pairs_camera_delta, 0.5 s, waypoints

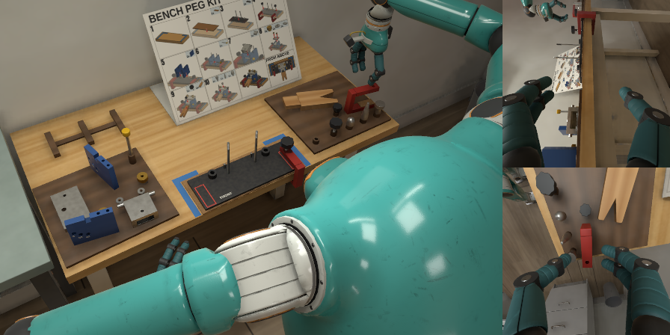R 305 -252 1286, -2 66 75, -38 -70 60, 44, tips 0 -31 145, 12 30 147, -12 31 147. L -156 205 1064, 34 -70 63, -5 66 75, 100, tips 0 59 146, 12 -58 147, -12 -57 147. Base. Camera 934, 3 -66 -75

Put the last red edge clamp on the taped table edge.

R: position x=+0 y=+34 z=+41 rotation rx=+0.1 ry=-0.1 rz=+0.8 grip=+1 thumb thumb_x=+0 thumb_y=+0 thumb_z=+0 index index_x=+0 index_y=+0 index_z=+0 middle middle_x=+0 middle_y=+0 middle_z=+0 | L: position x=+0 y=+0 z=+0 rotation rx=+0.0 ry=-0.1 rz=+0.0 thumb thumb_x=+0 thumb_y=+0 thumb_z=+0 index index_x=+0 index_y=+0 index_z=+0 middle middle_x=+0 middle_y=+0 middle_z=+0 | base forward=+0 left=+0 turn_left=+0.0
